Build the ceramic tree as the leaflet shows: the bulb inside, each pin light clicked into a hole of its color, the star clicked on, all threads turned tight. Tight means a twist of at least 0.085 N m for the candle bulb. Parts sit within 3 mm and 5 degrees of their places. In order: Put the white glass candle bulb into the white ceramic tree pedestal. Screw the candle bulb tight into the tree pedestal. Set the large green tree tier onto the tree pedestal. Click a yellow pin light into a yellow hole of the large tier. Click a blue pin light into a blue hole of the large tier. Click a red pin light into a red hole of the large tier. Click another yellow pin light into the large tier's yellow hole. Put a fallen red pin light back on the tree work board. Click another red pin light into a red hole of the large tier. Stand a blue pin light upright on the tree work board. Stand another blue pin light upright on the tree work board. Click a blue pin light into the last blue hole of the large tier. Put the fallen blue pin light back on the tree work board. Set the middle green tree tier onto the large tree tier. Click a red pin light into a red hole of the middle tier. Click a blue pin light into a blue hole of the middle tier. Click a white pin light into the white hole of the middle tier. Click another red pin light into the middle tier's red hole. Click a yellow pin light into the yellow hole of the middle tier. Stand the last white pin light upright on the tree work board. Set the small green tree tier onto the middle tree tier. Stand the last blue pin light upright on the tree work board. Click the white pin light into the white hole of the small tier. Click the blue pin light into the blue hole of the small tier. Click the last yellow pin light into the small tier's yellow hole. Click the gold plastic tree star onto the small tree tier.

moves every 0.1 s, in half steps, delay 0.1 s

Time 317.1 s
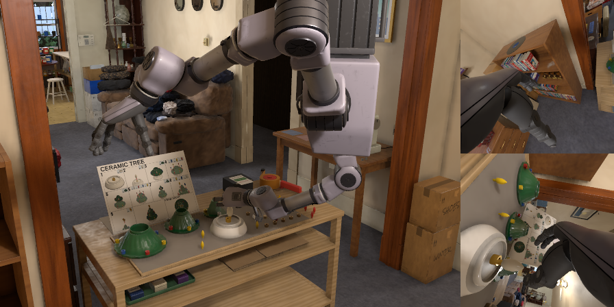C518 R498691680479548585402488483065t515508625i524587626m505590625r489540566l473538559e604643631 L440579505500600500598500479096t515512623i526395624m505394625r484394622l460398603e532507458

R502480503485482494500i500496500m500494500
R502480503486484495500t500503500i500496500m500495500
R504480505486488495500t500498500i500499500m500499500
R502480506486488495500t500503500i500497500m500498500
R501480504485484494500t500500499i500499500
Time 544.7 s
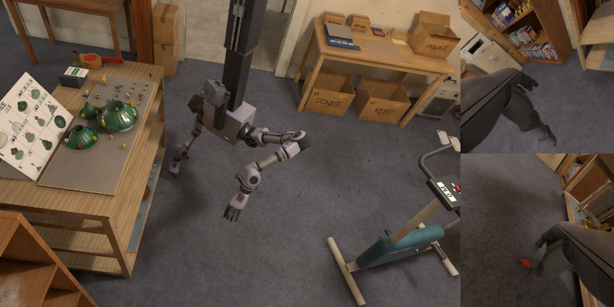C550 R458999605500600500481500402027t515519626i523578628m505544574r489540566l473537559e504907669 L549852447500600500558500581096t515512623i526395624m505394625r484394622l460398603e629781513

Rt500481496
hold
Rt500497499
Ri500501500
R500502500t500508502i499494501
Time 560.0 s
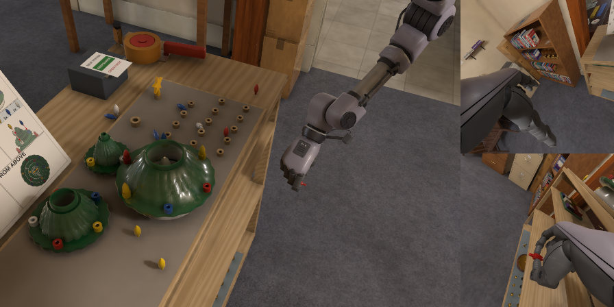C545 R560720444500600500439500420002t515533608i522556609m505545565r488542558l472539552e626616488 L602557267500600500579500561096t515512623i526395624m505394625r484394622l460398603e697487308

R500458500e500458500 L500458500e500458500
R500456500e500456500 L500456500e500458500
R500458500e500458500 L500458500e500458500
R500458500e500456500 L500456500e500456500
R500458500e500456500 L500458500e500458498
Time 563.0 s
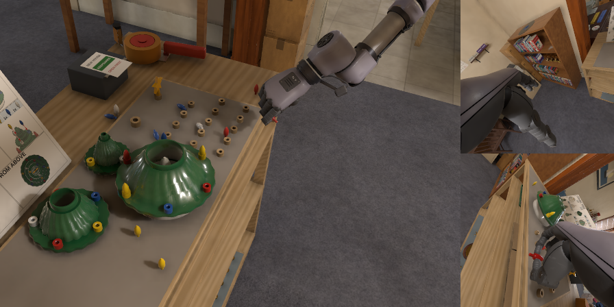C545 R533671455468592523425491435002t515533608i522556609m505545565r488542558l472539552e625588497 L602536267500600500579500561096t515512623i526395624m505394625r484394622l460398603e697464307

R453492559515516523500
R459494562517516523500
R463496560517514521500
R471496560517514519500
R479498555515512515500
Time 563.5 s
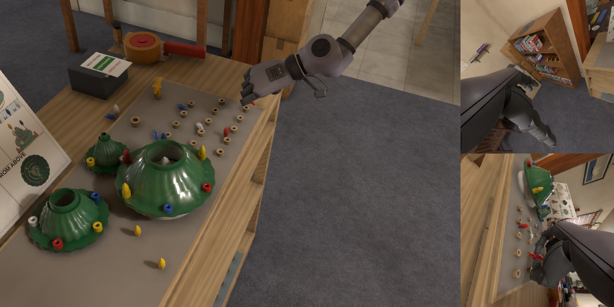C545 R521669473455578543419484444002t515533608i522556609m505545565r488542558l472539552e614587504 L602536267500600500579500561096t515512623i526395624m505394625r484394622l460398603e697464307

R486504545513510513500
R490510533509506510500
R497512518504504504500
R499508510
R500504502502500500500
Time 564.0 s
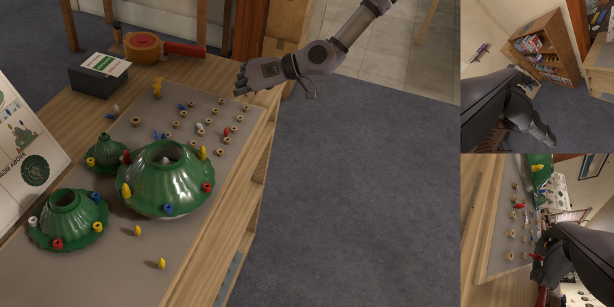C545 R519671481452572550417482447002t515533608i522556609m505545565r488542558l472539552e611587505 L602536267500600500579500561096t515512623i526395624m505394625r484394622l460398603e697464307

hold
hold
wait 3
R502506500508502508500
R504510498517502517500
R506514494521500521500
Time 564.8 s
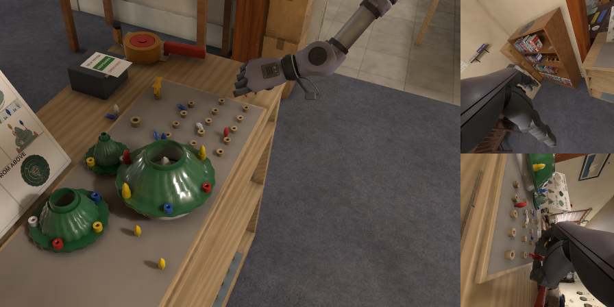C545 R519672481450568554417481447002t515533608i522556609m505545565r488542558l472539552e611589501 L602536267500600500579500561096t515512623i526395624m505394625r484394622l460398603e697464307

R504512496523500519500
R504512496521500519500
R504514494521500519500
R504518496519500517500
R502516496517500513500
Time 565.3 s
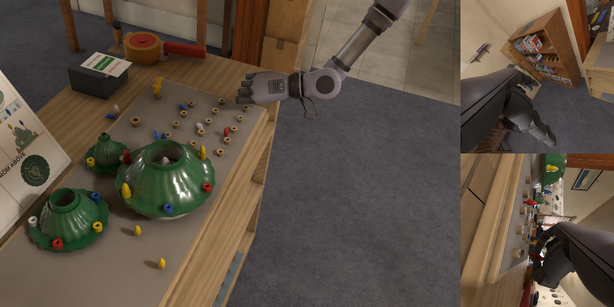C545 R519674480440548564421478443002t515533608i522556609m505545565r488542558l472539552e610594494 L602536267500600500579500561096t515512623i526395624m505394625r484394622l460398603e697464307

R502514498510500507500
R502510498
R500506502
hold
hold
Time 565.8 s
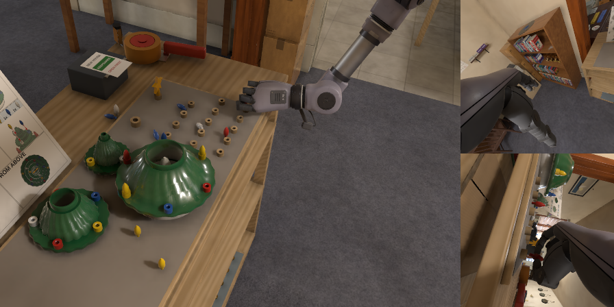C545 R520677480437539568422477441002t515533608i522556609m505545565r488542558l472539552e607597488 L602536267500600500579500561096t515512623i526395624m505394625r484394622l460398603e697464307

R500500500
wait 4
R500502500502500504500
R500504498504500506500
R502506498506500506500
R502506498506500506500
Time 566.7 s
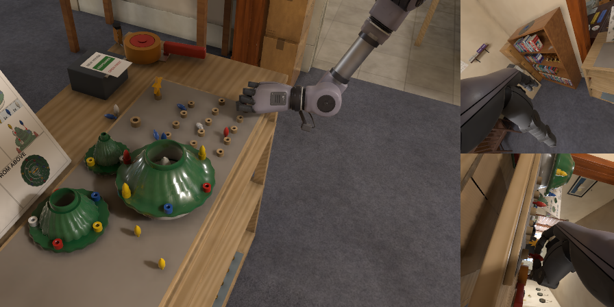C545 R520677479437536568423476441002t515533608i522556609m505545565r488542558l472539552e606597487 L602536267500600500579500561096t515512623i526395624m505394625r484394622l460398603e697464307

R500506500504500506500
R500506498504500504500
R500504500
hold
hold
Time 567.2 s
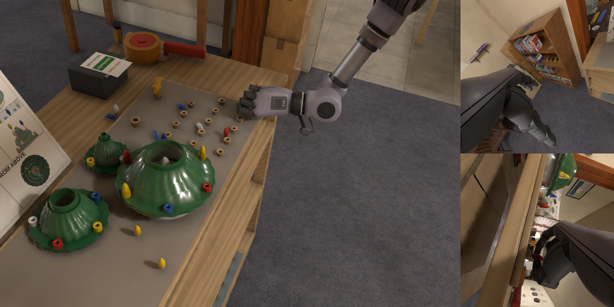C545 R520678479435531570424476440002t515533608i522556609m505545565r488542558l472539552e603598484 L602536267500600500579500561096t515512623i526395624m505394625r484394622l460398603e697464307

hold
hold
R500500500506500506500
R502500498513500511500
R502502496515500515500
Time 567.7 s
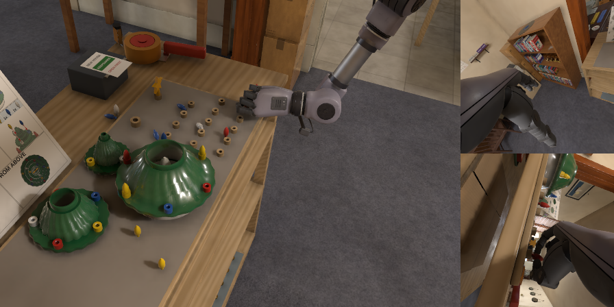C545 R520678480435528570424476439002t515533608i522556609m505545565r488542558l472539552e603599483 L602536267500600500579500561096t515512623i526395624m505394625r484394622l460398603e697464307

R502502496515502515500
R502504498515502513500
R502504498511500509500
R502502498
hold
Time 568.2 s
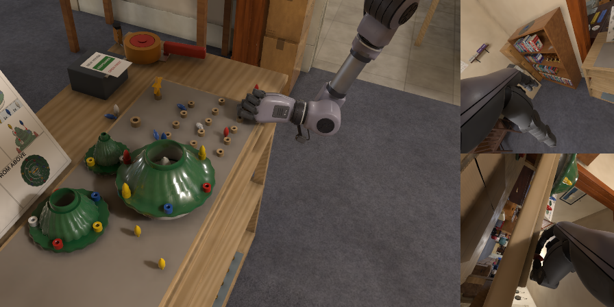C545 R520678479432512573427474436002t515533608i522556609m505545565r488542558l472539552e594601474 L602536267500600500579500561096t515512623i526395624m505394625r484394622l460398603e697464307

hold
hold
Rt501502500
Rt500501500i500499500
Rt500499500i500501500
hold
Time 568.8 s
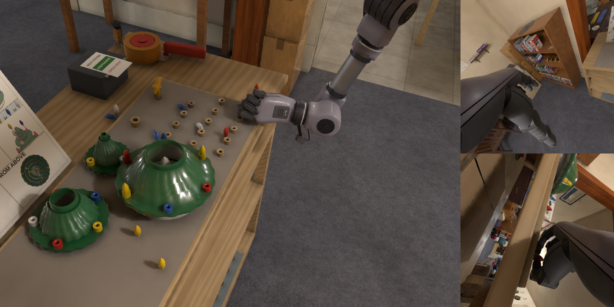C545 R520678479433512573427475437003t515533608i522556609m505545565r488542558l472539552e594601473 L602536267500600500579500561096t515512623i526395624m505394625r484394622l460398603e697464307

Ri500501500
Rt500499500i500501500
Rt500497500i500503500
Rt500493500i501508500m500499503r500499502l500499502
Rt500493501i501509500m500499505r500499505l500499504
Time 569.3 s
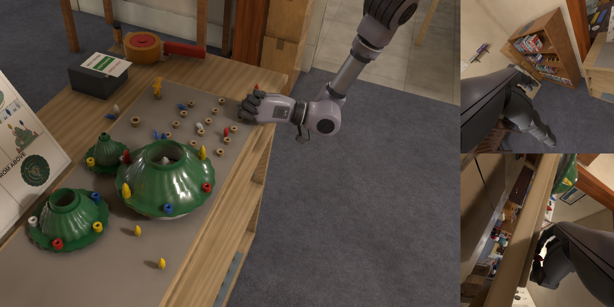C545 R520678479433512573427475437005t515531608i522558609m505545565r488542558l472539552e594601473 L602536267500600500579500561096t515512623i526395624m505394625r484394622l460398603e697464307

Rt500496500m500500506r500499506l500499505
Rm500500506r500499506l500499505
hold
R500498500
R500486500m500500501r500500501l500500501
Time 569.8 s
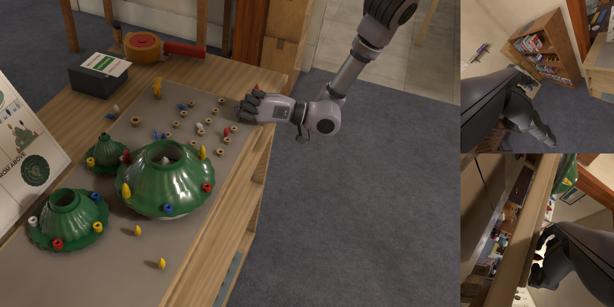C545 R520678479433512573427475437015t515525608i523567609m505544573r489540565l473538559e594601473 L602536267500600500579500561096t515512623i526395624m505394625r484394622l460398603e697464307

R500472502
R500460506494500492500
R498454504483500485500
R496452506477500477500
R494460504475500477500
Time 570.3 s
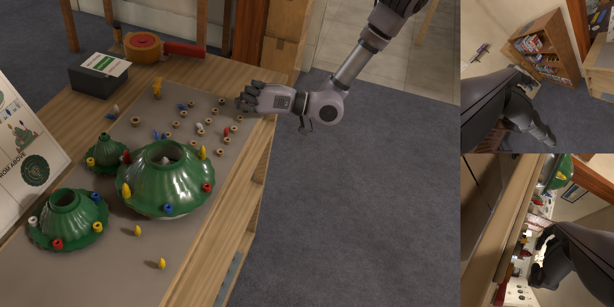C545 R520671479434520572425475438015t515525608i523567609m505544574r489540566l473538559e606598485 L602536267500600500579500561096t515512623i526395624m505394625r484394622l460398603e697464307

R496474502483498485500
R500490498494498496500
R500498498
hold
Ri500500501
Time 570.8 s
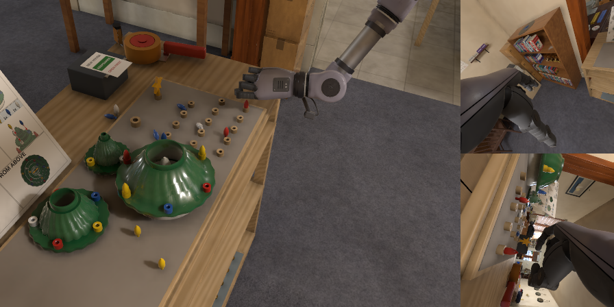C545 R520666480437536569423477441015t515525608i523567609m505544574r489540566l473538559e612593494 L602536267500600500579500561096t515512623i526395624m505394625r484394622l460398603e697464307

Rt500497504i500504506
Rt500488512i501515514
Rt499474516i502529515
Rt500471512i502529509
Rt500474503i502522501
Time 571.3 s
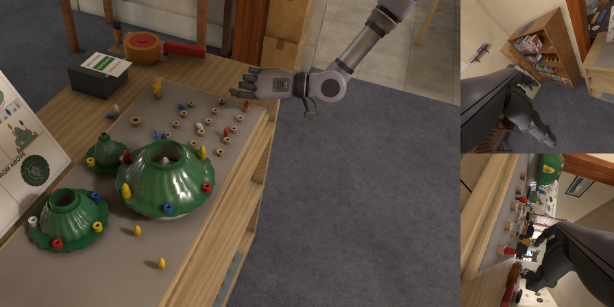C545 R520666480437535569423476441044t514508623i524590626m505544574r489540566l473538559e612593494 L602536267500600500579500561096t515512623i526395624m505394625r484394622l460398603e697464307

hold
hold
hold
hold
hold
R504488508492508492500t501507502i500498501
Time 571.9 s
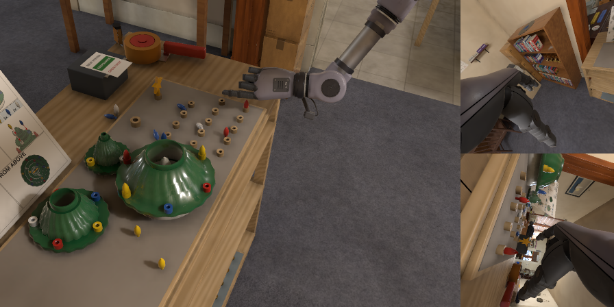C545 R520666480437535569423476441072t515488623i526605624m505544574r489540566l473538559e612593494 L602536267500600500579500561096t515512623i526395624m505394625r484394622l460398603e697464307

R507476518483516485500t500510501i499495501
R510482528471526478500t500513501i499492501
R510496532462534474500t500512500i499491500
R512506529457538474500t500511500i499490500
R512510531453540475500t500511500i499490500
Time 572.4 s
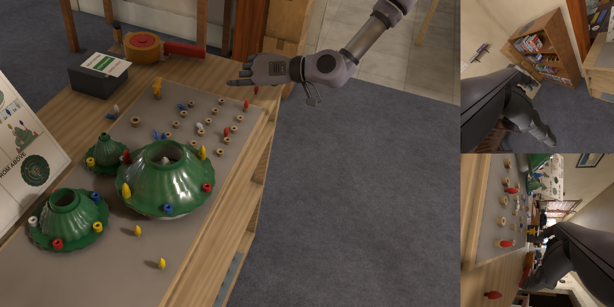C545 R522664485459561568409480463052t515503624i525595626m505544574r489540566l473538559e616590498 L602536267500600500579500561096t515512623i526395624m505394625r484394622l460398603e697464307

R512512533451540479500t500512500i499489500
R512514533449538481500t500512500i499489500
R514514533449538485500t500511500i499489500
R514514535449538489500t500509500i499489500
R514514537448540493500t500507500i499489500
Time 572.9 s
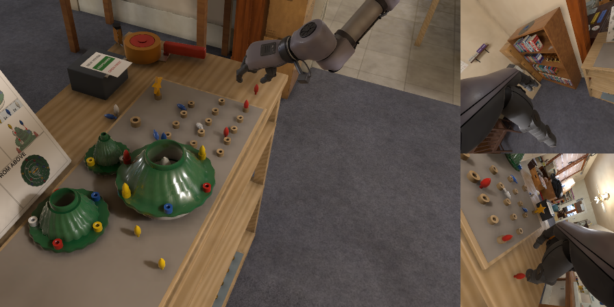C545 R527669493492591540401489504027t515520624i523578626m505544574r489540566l473538559e615585507 L602536267500600500579500561096t515512623i526395624m505394625r484394622l460398603e697464307

R516516537448540497500t500506500i499489500
R516518535452536499500t500507499i499489498m500500499r500500499l500500499
R516520531462528500500t500498500i500499500m500500501r500500501l500500501
R509514520478516501500t500499500i500499500r500500501l500500501
Rt501508498i500492498m500499500r500500499l500500499
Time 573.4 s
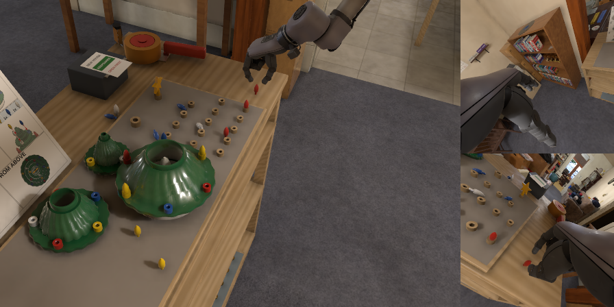C545 R531674500501600501407500537015t515525624i522567625m505544574r489540566l473538560e610574519 L602536267500600500579500561096t515512623i526395624m505394625r484394622l460398603e697464307

Rt502524492i498477491m500500497r500500497l500500497
R500500500500500500500t500500501i500502501m500500499r500500499l500500499
R500500500m500500501r500500501l500500501
Rt499487504
hold
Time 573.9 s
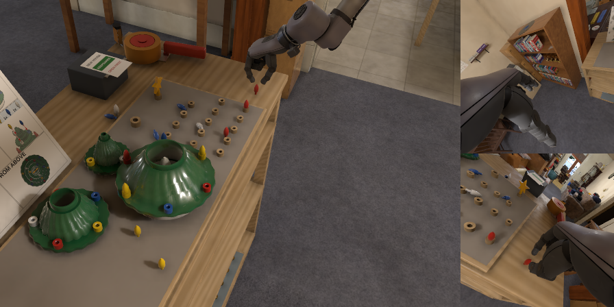C545 R531674500500600500407500537009t515530624i522564625m505543574r489540565l473538559e610574519 L602536267500600500579500561096t515512623i526395624m505394625r484394622l460398603e697464307

Ri500501500
hold
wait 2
R498516500
R498530502
R498532502
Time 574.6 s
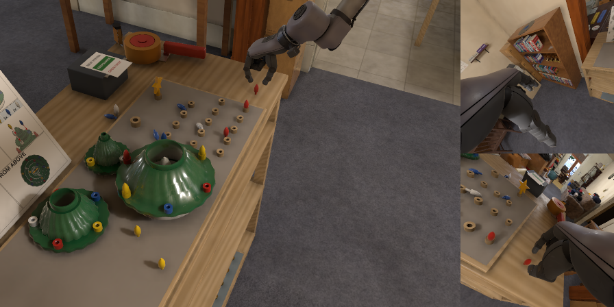C545 R531677500500600500407500537013t515527624i522566626m505543574r489540566l473538559e610577517 L602536267500600500579500561096t515512623i526395624m505394625r484394622l460398603e697464307

R500526502
R500516500
hold
hold
hold
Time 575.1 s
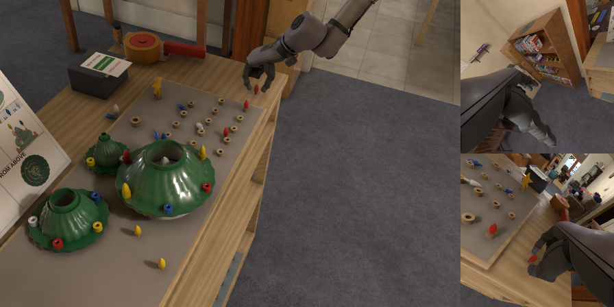C545 R531681501500600500407500537013t515527624i522566626m505543574r489540566l473538559e610579515 L602536267500600500579500561096t515512623i526395624m505394625r484394622l460398603e697464307

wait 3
Rt500504500i500496500
Rt500506500i499494500
hold
Rt500505500i499494500
Rt500504500i499494500
Rt500504500i499494500
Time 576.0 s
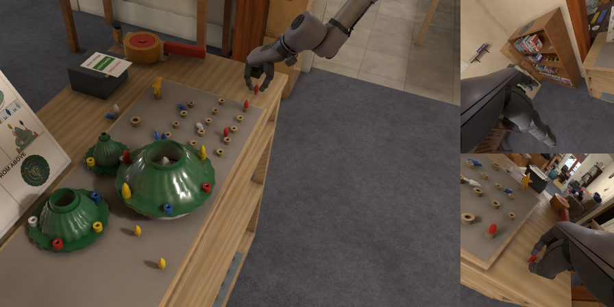C545 R531681501500600500407500537003t515533625i521559626m505543574r489540566l473538559e610579515 L602536267500600500579500561096t515512623i526395624m505394625r484394622l460398603e697464307

Rt500501500i500497499
Rt501507498i500493497m500500499r500500499l500500499
Rt502512496i499488495m500500497r500500497l500500497
Rt502515495i499486494
R498494500m500500497r500500497
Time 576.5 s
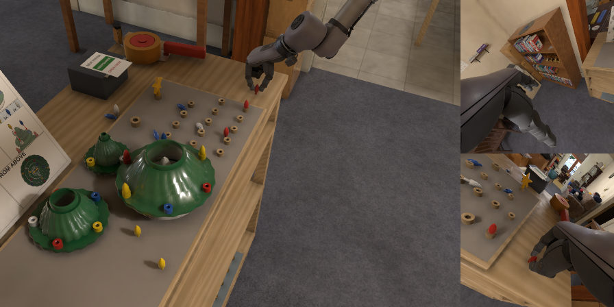C545 R531681501500600500407500537001t515534625i521557626m505543573r489540565l473538558e610579515 L602536267500600500579500561096t515512623i526395624m505394625r484394622l460398603e697464307

R500482500t502514495i499485494m500500497r500500497l500500498
R500470500m500500497l500500498
R502464500t503514495m500500497r500500497l500500498
R500470500m500500497r500501497l500500498
R500484500
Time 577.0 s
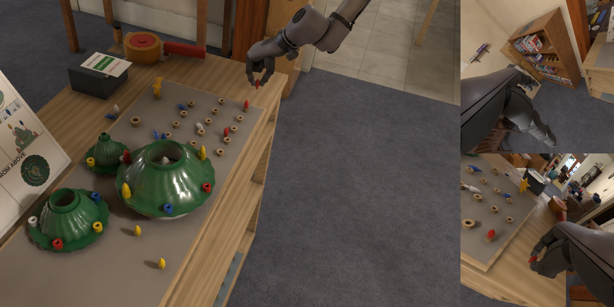C545 R531676501500600500407500537000t513536624i521556626m505543568r489540560l473538555e610575519 L602536267500600500579500561096t515512623i526395624m505394625r484394622l460398603e697464307

Rt504514496i499485494m500500497r500501498l500501498
hold
Rm500500497r500501498l500501498
R501496486500494500500
R502488464500484502500
